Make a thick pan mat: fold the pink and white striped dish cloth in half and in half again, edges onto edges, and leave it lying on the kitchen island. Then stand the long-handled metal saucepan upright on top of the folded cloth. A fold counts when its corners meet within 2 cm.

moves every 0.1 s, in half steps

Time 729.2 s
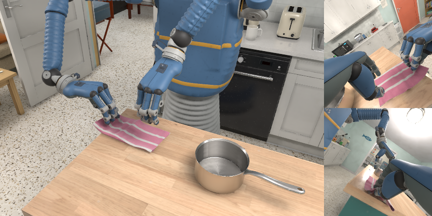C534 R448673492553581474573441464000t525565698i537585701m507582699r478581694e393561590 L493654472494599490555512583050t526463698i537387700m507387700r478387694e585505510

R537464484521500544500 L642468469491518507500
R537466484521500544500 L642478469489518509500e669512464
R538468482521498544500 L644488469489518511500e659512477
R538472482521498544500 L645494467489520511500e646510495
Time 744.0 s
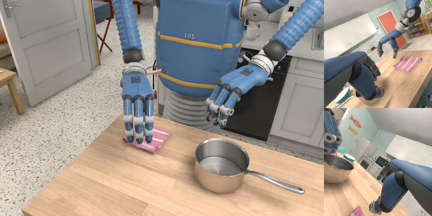C534 R485651438505586450508449414100t526512698i537638700m507638699r478639694e455522560 L553648457471593477572537558050t526463698i537387700m507387700r478387694e663514511

R477488567
R477486567
R477488569
R477488569
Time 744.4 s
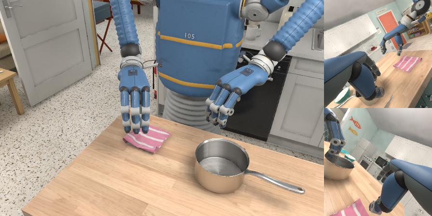C534 R482649448505586449508449414100t526512698i537638700m507638699r478639694e451518565 L553648457471593477572537558050t526463698i537387700m507387700r478387694e663514511

R477490567
R480492558
R484492544
R491494527
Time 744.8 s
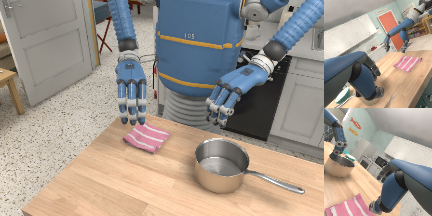C534 R479648458505586449508449414100t526512698i537638700m507638699r478639694e447514569 L553648457471593477572537558050t526463698i537387700m507387700r478387694e663514511

R495496515
hold
R498498504
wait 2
Lt500503500i500495500m500499500
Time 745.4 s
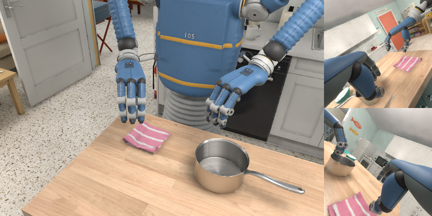C534 R478648459505587450508450414100t526512698i537638700m507638699r478639694e446513570 L553648456471593477572537558050t526463698i537387700m507387700r478387694e663514511

Lt500523503i500474499m500485500r500494500
Lt498552498i500446491m499456496r499472499
Lt499571482i499435481m500433484r499440490
Lt502561473i499447477m500440479r500430479
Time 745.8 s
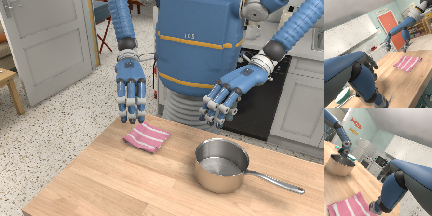C534 R478648459505587450508450414100t526512698i537638700m507638699r478639694e446513570 L553648456471593477572537558152t525515696i537333691m506341695r477354692e663514511

Lt500531481m501458478r501445475
Lt501512489i500484490m500480488
Lt500504494
Lm500498499
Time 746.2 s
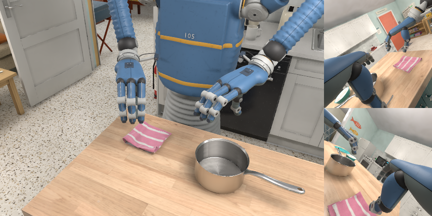C534 R478648459505587450508450414100t526512698i537638700m507638699r478639694e446513570 L553648457471593477572538558154t527550674i537300673m507300674r478299667e663514511

R491494513 L497492494502498498500r500499500
R477486531502498500500 L496486478504496496500
R457478555504496500500 L493476456507492491500
R438468577508494499500 L489468437513488487500
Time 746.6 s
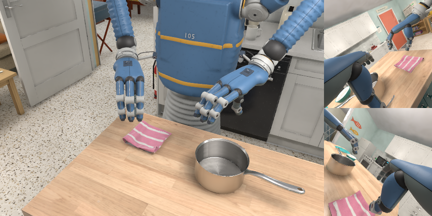C534 R476647462505587451509451413100t526512698i537638700m507638699r478639694e444511573 L553647454473594478572535560154t526551672i537300673m507299674r478298667e660511511

R427466594510494501500 L488460425514484484500
R420462601510492501500 L487456417516482484500
R422462605512492501500 L489454415514482484500
R425462606512492501500 L491454412514482484500
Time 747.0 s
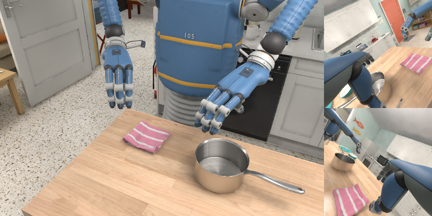C534 R464642477506589455513455412100t526512698i537638700m507638699r478639694e432504587 L552642441483597486569522569154t526551672i537299672m507299674r478298667e646501514

R427464608512492501500 L491456412512482483500
R429466610510492501500 L491460410512482483500
R427466612510492501500 L489468415512482483500
R429468614510492501500 L488480421512480483500
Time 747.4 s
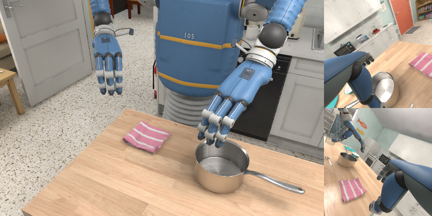C534 R453636494507591460517459410100t526512698i537638700m507638699r478639694e419500608 L551636427493600495564508577154t526551672i537299672m507299674r478298667e630496514

R431466614510492501500 L491500433510484485500
R431468614510492501500 L492522445505488489500
R436470603510494501500 L498538462
R451476586 L502546478
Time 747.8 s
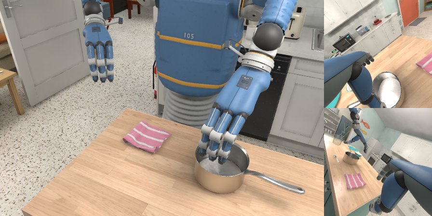C534 R443632511508593464521463410100t526512698i537638700m507638699r478639694e407501634 L550638418500600502558498581154t526551672i537299672m507299674r478298667e616498511

R466482560506496501500 L503538492
R483490534 L504524498
L504512502
R499498506504500500500
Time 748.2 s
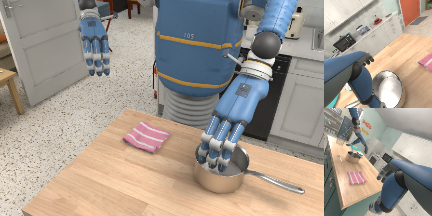C534 R438630519508593465523464409100t526512698i537638700m507638699r478639694e402504647 L550643416500600500558500582154t526551672i537299672m507299674r478298667e615501508

hold
hold
hold
hold
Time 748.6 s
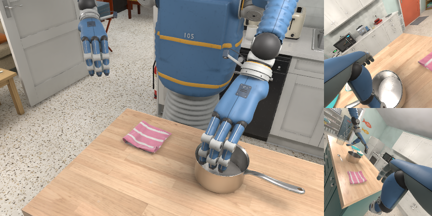C534 R438630519509594467522466409100t526512698i537638700m507638699r478639694e402504647 L550644416500600500558500582154t526551672i537299672m507299674r478298667e615501508

hold
R502496500
R504496500 L504498502
hold
L504496502
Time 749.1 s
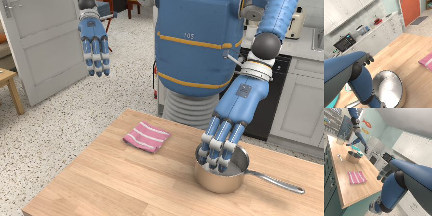C534 R438630519509594467522466409100t526512698i537638700m507638699r478639694e402504647 L550644416500600500558500582154t526551672i537299672m507299674r478298667e615501508

hold
hold
hold
L502514502
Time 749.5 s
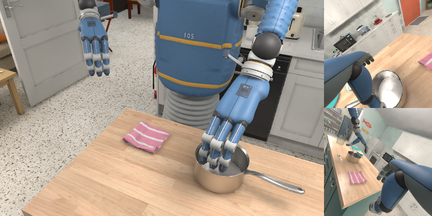C534 R438630519509594467522466409100t526512698i537638700m507638699r478639694e403504647 L550643416500600500558500582154t526551672i537299672m507299674r478298667e615501508

L502534502
L502560502
L500576502
L500586502500498500500
